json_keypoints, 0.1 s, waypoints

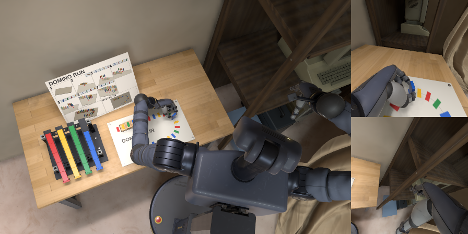R 349 -175 586, 0 0 -100, 100 0 0, 96, tips 15 -12 123, 21 106 124, 4 106 125, -13 107 122, -28 104 102. L 440 243 35, -34 -57 -75, -86 52 -1, 10, tips 15 -30 124, 15 -65 125, 7 -45 63, -10 -42 56, -22 -42 51. Base. Camera -185 245 1470, 39 -1 -92, 19 -98 9
{"right": {"points": [349.5, -175.5, 706.2, 291.5, -175.5, 586.2, 407.5, -175.5, 586.2], "thumb": [15.0, -12.1, 123.1], "index": [21.1, 105.7, 124.2], "middle": [3.9, 106.3, 125.3], "ring": [-12.5, 106.7, 121.6], "little": [-28.2, 104.4, 102.2]}, "left": {"points": [480.5, 310.6, 125.3, 427.6, 250.5, 34.7, 452.9, 235.2, 34.9], "thumb": [15.0, -30.0, 123.7], "index": [15.4, -64.6, 125.1], "middle": [6.7, -44.5, 63.3], "ring": [-10.0, -42.1, 56.2], "little": [-21.7, -42.0, 50.6]}, "base": [0.0, 0.0, 0.000]}

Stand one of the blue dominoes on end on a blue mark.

{"right": {"points": [349.9, -175.5, 706.1, 291.9, -175.5, 586.1, 407.9, -175.5, 586.1], "thumb": [14.9, -12.0, 123.1]}, "left": {"points": [481.9, 311.6, 120.6, 432.6, 248.6, 30.6, 449.7, 238.3, 30.6], "thumb": [15.6, -37.7, 121.8], "index": [16.6, -57.2, 122.9], "middle": [6.7, -44.6, 63.3], "ring": [-10.0, -43.1, 56.2], "little": [-21.3, -42.1, 50.5]}}
